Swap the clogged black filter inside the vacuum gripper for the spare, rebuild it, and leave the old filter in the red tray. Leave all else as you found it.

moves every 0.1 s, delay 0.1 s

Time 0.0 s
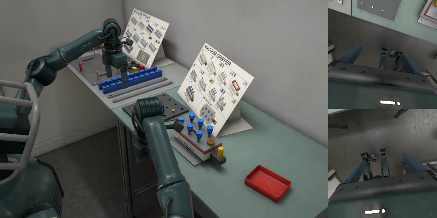C533 R490659408500600499561499421110e505637344 L451644521500600500561500421110e387622501

hold
L496500497
L490500491
L487500488e481494503
L488500489e481491500
L492500493e487493499
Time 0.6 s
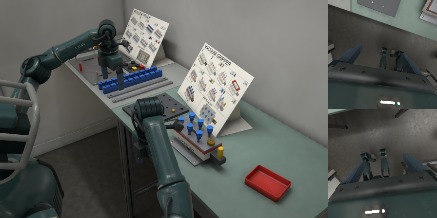C533 R490659408500600499561499421110e505637344 L447644517500600500561500421110e382621502

L496500497
hold
hold
hold
B504497499
B511491498
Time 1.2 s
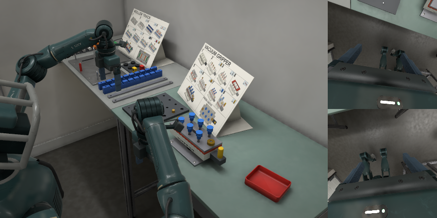C533 R490659408500600499561499421110e505637344 L446644516500600500561500421110e378619502

B518485498
B524479497
B530474496
B535471495
B538468494
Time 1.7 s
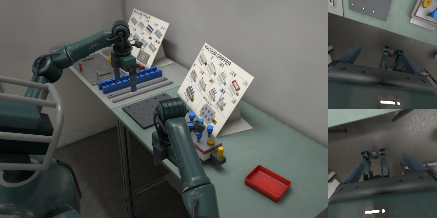C533 R507659406500600499560499420110e519637342 L463644514500600500560500420110e394619501

B540466494
B541465494
B540465494
B539466494
B537468494
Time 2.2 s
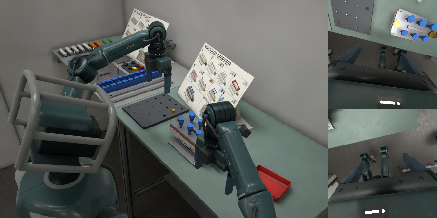C533 R536659402500600499558499419110e547637337 L496644511500600500558500419110e425619500

B533472495
B528476496
B523481497
B517486498
B510492498
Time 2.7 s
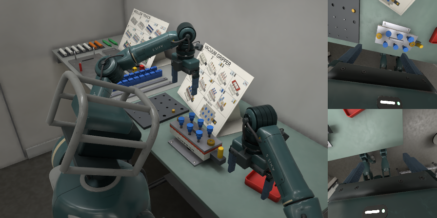C533 R558659399500600499557500418110e568637333 L519644508499600500557500418110e450619498

hold
hold
hold
hold
hold
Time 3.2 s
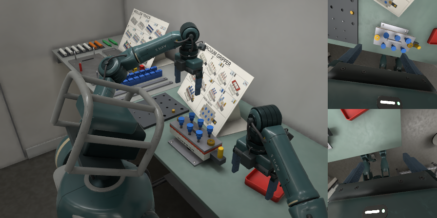C533 R559659398500600499557499418110e571637333 L521644508500600500557500418110e453619498

hold
R510500486e497499483 L496510496500493500460
R521500471e493499467 L492521491500485500460
R525499464e490500461 L490527488500474500460
R524499465e488499463 L490529488500464500460
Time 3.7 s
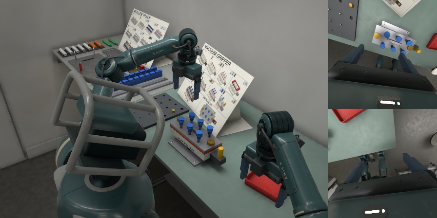C533 R565659390500600499557500418110e570637326 L519650505500600500569500428094e450620500

R521500470e489499470 L490530489499461499460
R517500476e491500478 L491529489499463499460
R509500487e495500489 L493526492500473500500
R503500496 L496522495500485500500
L498516498500493500500
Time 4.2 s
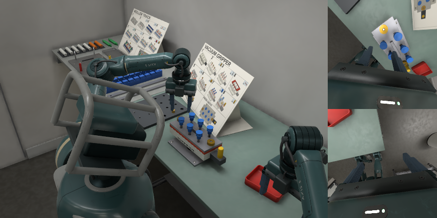C533 R574659378500600500557500418110e565637312 L514665500500600501598500480049e441623503

L499512499
hold
L500501500
hold
L500500500
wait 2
L503501502
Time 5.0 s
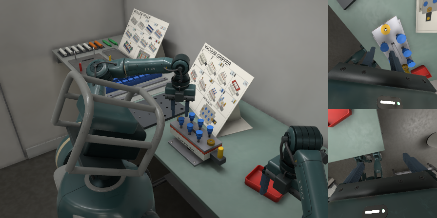C533 R574659378500600499557499418110e565637312 L514669499500600500599500484040e440625505

L506502503
L505505502
L502509501
L500513500
L499514500
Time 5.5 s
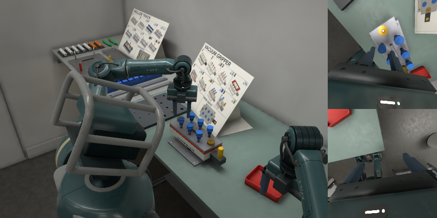C533 R574659378500600499557499418110e565637312 L516672500500600500599500484040e441626505

L500513500
L500510500
L500506500
L500503500
hold
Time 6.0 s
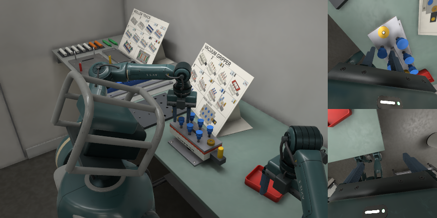C533 R574659378500600499557499418110e565637312 L516678500500600500599500484040e441628506

hold
hold
L500500500500500500476
hold
hold
hold
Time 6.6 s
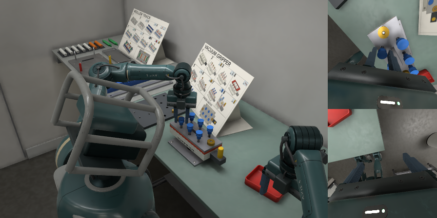C533 R574659378500600499557499418110e565637312 L516678500500600500599500484027e441629506

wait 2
L500498500
L500496500500500500490
L500488500
L499476500e500489494
L493477507
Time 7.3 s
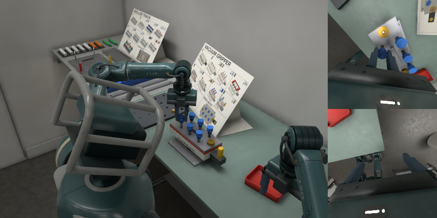C533 R574659378500600499557499418110e565637312 L515674500500600500599500484023e441628506

L483487519
L472498530
L465506536
L463509539e468516506
L463510540e469516504
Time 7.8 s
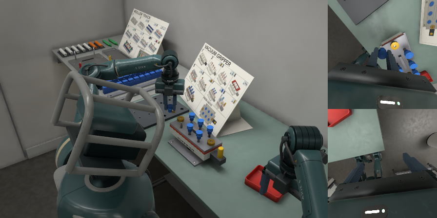C533 R574659378500600499557500418110e565637312 L502671514500600500599500484023e431630507

L464510539e472517503
L463510540e474518502
L463510540e477517501
L463511540e479516500
L464513539500500500500e481515499
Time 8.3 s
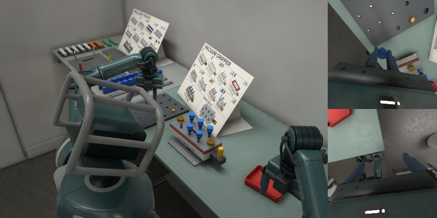C533 R574659378500600499557500418110e565637312 L482676536500600500599500484023e415640509

L465517538
L470523533
L477528525
L485528516
L492525509
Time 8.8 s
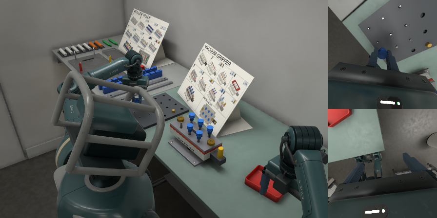C533 R574659378500600499557500418110e565637312 L466688553500600499599500484023e407648508

L497520504
L499513501
L500506500
hold
hold
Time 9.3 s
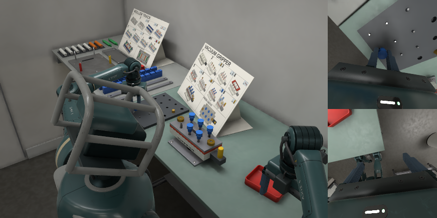C533 R574659378500600499557499418110e565637312 L464696555500600500599500484023e406651508

L500500499
hold
L500500500
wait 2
L497501499
L494501498
L495502498
L498504499
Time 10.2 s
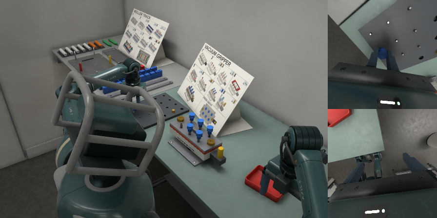C533 R574659378500600499557499418110e565637312 L463696554500600500599500484023e404652508

L499506500
L500506500
L500505500
L500504500
hold
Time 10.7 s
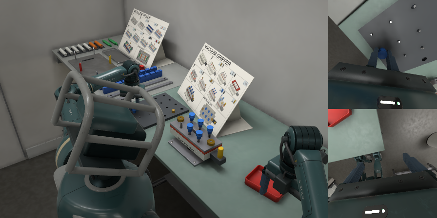C533 R574659378500600499557499418110e565637312 L462699554500600500599500484023e403653508

hold
L500501500500500500517
hold
hold
hold
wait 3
